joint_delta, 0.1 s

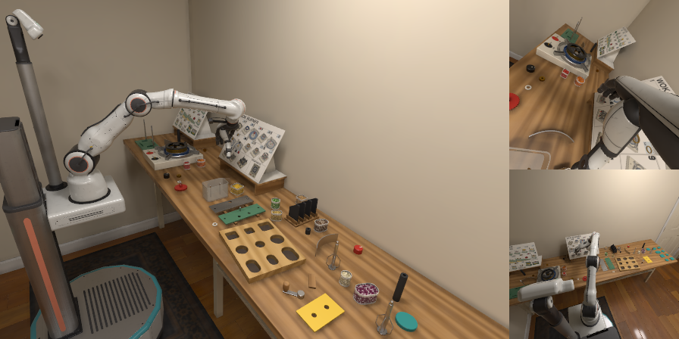R joints 21 40 59 6 103 -133, 710 -95 203, 2 2 -100, 26 97 3, 136, tips 21 -33 165, 30 166 166, 5 166 167, -18 167 162, -40 163 134. Torso joints 530. Base. Camera -2 -1356 748, 54 73 -41, 82 -57 5

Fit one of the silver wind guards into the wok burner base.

R506534443460551475499t500500500l500501499 B500500500
